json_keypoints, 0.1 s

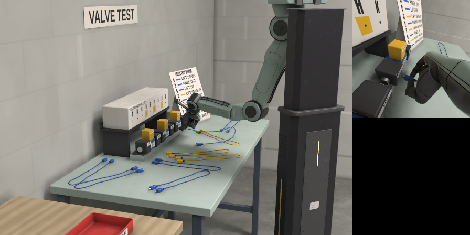R 657 236 45, 32 30 -90, 69 -73 0, 1, tips 22 41 129, 24 68 132, 8 54 75, -14 52 67. Base. Camera -1643 1250 748, 89 -38 -24, -39 -92 -1
{"arm": {"points": [618.7, 200.6, 152.8, 650.1, 244.2, 45.0, 664.8, 228.6, 45.1], "thumb": [22.2, 40.8, 128.6], "index": [24.3, 68.4, 131.5], "middle": [7.8, 54.3, 74.9], "ring": [-13.5, 52.2, 66.7]}, "base": [0.0, 0.0, 0.000]}

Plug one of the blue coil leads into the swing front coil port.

{"arm": {"points": [623.1, 205.2, 153.6, 654.9, 248.5, 45.9, 668.5, 234.0, 45.9], "thumb": [23.2, 50.1, 124.7], "index": [26.2, 58.5, 125.7], "middle": [7.8, 54.3, 74.8], "ring": [-13.5, 52.2, 66.6]}, "base": [0.2, 0.0, -0.001]}
